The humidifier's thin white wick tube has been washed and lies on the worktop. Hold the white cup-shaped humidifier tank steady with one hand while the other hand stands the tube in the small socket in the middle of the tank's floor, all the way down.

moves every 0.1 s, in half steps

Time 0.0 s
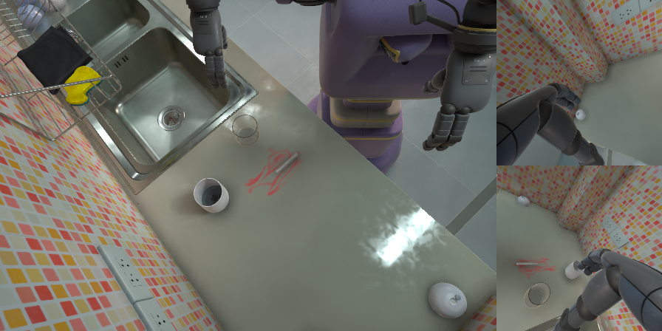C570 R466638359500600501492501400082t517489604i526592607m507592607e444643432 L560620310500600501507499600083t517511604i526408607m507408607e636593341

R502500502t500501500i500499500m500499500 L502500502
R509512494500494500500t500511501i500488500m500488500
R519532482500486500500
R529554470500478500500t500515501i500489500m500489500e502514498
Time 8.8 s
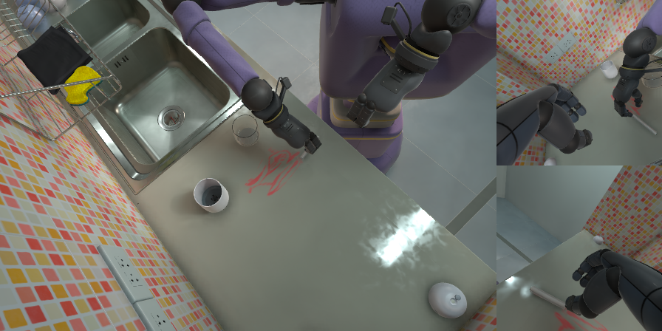C570 R511689332513599504572493430026t517519606i526561606m507561606e443627400 L540638324501600500569500572024t516480605i526440606m507440606e631603336

R516532509492486522500e508484468
R517536511493488518500e510486467
R515536511495490513500e510486469
R509524506496494509500e508490478
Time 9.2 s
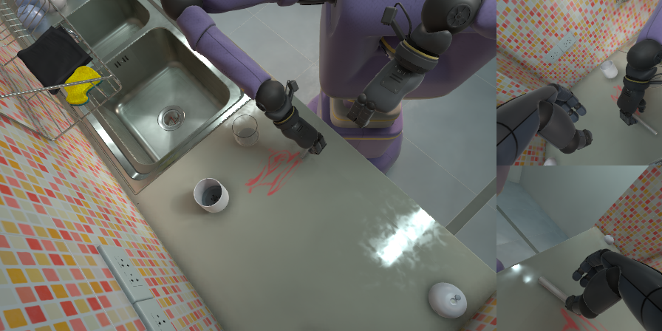C570 R514697333501600500578499437026t517519606i526561606m507561606e445623393 L540638324501600500569500572024t516480605i526440606m507440606e631603336

R505510503e502498491
hold
hold
R502502502
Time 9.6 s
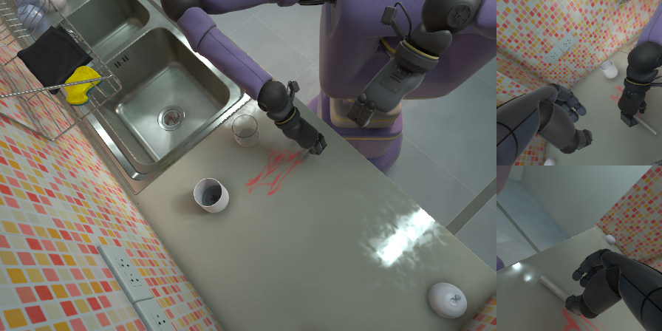C570 R514697333500600500578499437026t517519606i526561606m507561606e446623392 L540638324501600500569500572024t516480605i526440606m507440606e631603336

R502518500
R504536499
R504544499
R502544500
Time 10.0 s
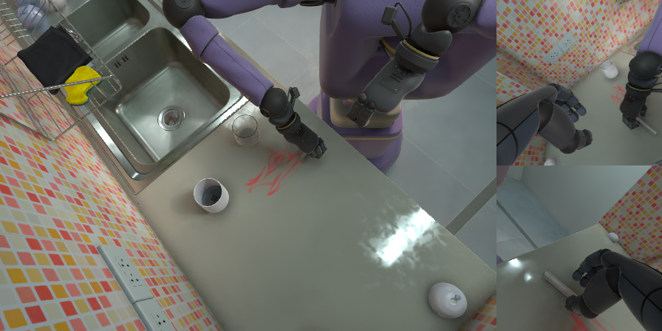C570 R514705333500600500578500437026t517519606i526561606m507561606e447624388 L540638324501600500569500572024t516480605i526440606m507440606e631603336

R500536500
R500526502
R502514502500500500500
hold
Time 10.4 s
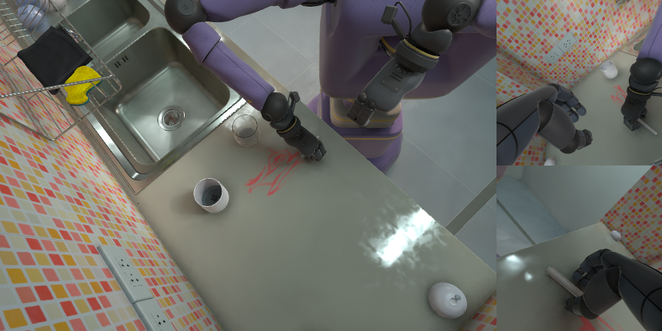C570 R515708332500600500578500437028t516518606i526561606m507561606e447625385 L540637324501600500569500572024t516480605i526440606m507440606e631603336

hold
Rt501502500
Rt501507500i500495500m500495500
hold
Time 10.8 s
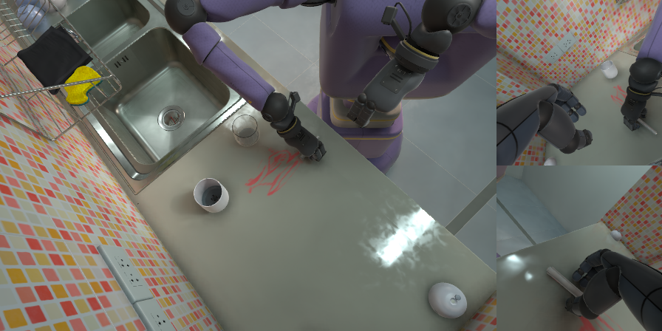C570 R515708332500600500578500437025t516518606i526559606m507559606e448625385 L540638324501600500569500572024t516480605i526440606m507440606e631603336

Ri500495500m500495500
Rt501507499i500495500m500495500
Rt501508499i500495500m500495500
Ri500495500m500495500
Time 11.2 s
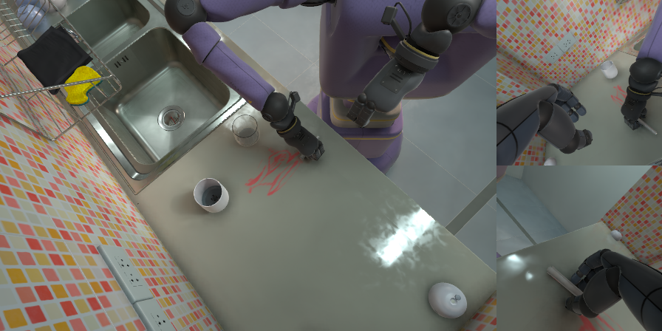C570 R514708333499600500578501437018t516519606i526553606m507553606e448625385 L540638324501600500569500572024t516480605i526440606m507440606e631603336

Ri500495500m500495500
Rt501508499i500495500m500495500
Rt501509499i500495500m500495500
Ri500495500m500495500
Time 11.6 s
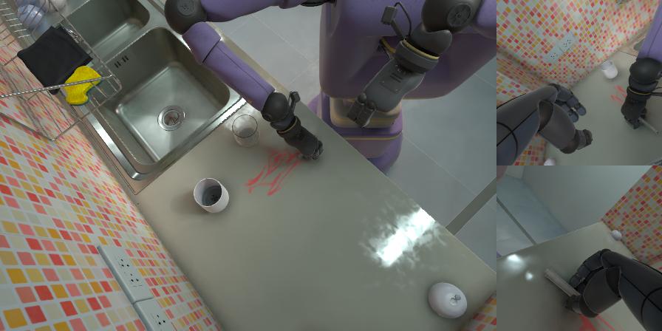C570 R514708333499600500578501437012t516519606i526547606m507547606e448625385 L540638324501600500569500572024t516480605i526440606m507440606e631603336

Rt501509499i500496500m500496500
Rt501510499
Rt501511499
Rt501509498i500498499
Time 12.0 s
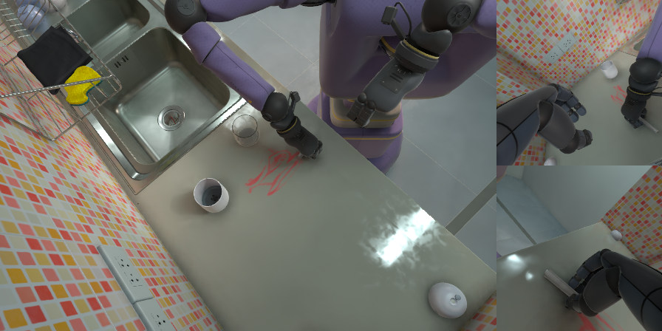C570 R515708333499600500578501437009t516520607i526545607m507545607e448625385 L540638324501600500569500572024t516480605i526440606m507440606e631603336

Rt501513497i500496498m500498499
Rt501514497i500495498
Ri500495498m500497499
hold
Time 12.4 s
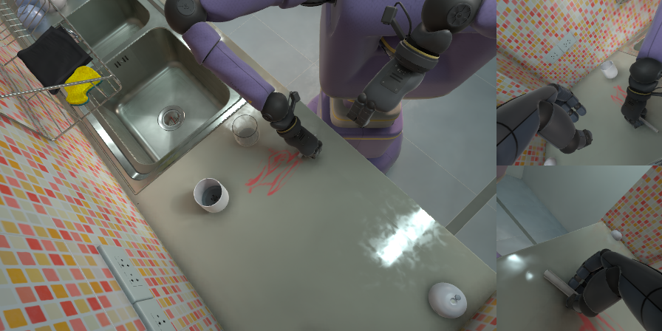C570 R514708333499600500578501437007t516520606i526543606m507543606e448625385 L540638324501600500569500572024t516480605i526440606m507440606e631603336

hold
R500506502t502515497e500498500
R500504502
R500502500
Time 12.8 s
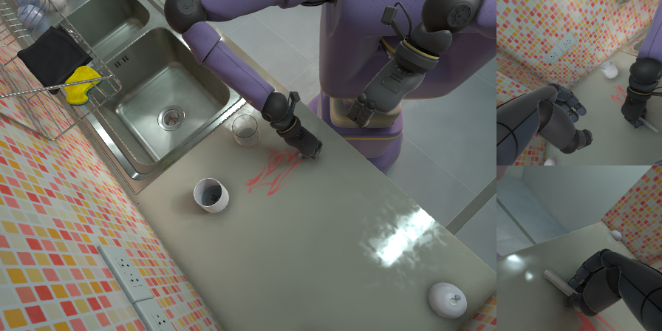C570 R514708333500600500578500437006t516521606i526543606m507543606e448624385 L540638324501600500569500572024t516480605i526440606m507440606e631603336

R500500502
R500496502
R500494502
R500492502t501512497i500494497m500496498
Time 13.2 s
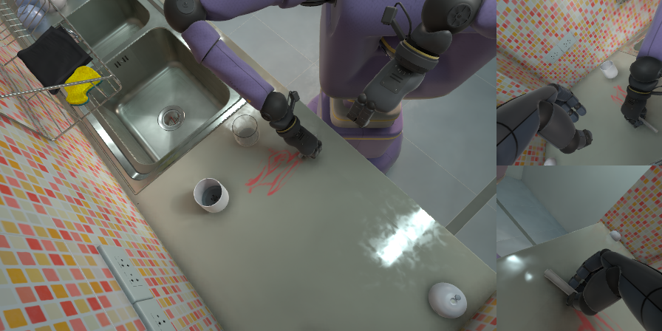C570 R514707333500600500578500437006t516522606i526544607m507544607e448624385 L540638324501600500569500572024t516480605i526440606m507440606e631603336

R500488502
R502484502
R502482502
R500480502
